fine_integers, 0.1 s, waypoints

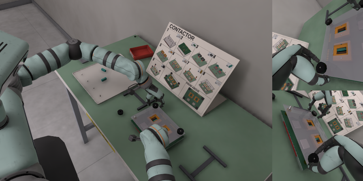R 512 -155 919, 0 0 -100, 86 51 0, 16, tips 13 20 104, 13 59 106, 6 37 53. L 615 21 917, 0 0 -100, -71 70 0, 27, tips 13 -12 105, 12 -66 106, 6 -36 62. Base. Camera 211 -488 1647, 36 61 -70, 86 -51 0
51238,-15467,91907,-15562,-27259,-36,1567,1268,1976,10421,1300,5870,10580,564,3737,5307,61467,2081,91724,-12154,28917,-13,2709,1268,-1166,10472,1223,-6624,10554,561,-3645,6183,0,0,0

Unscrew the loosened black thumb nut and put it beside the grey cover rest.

51271,-15495,91846,-15650,-27212,-41,1914,1267,1725,10421,1299,6163,10581,565,3680,6101,61492,2043,91680,-12153,28918,-8,2757,1276,-1208,10470,1228,-6560,10553,562,-3646,6194,18,-87,0
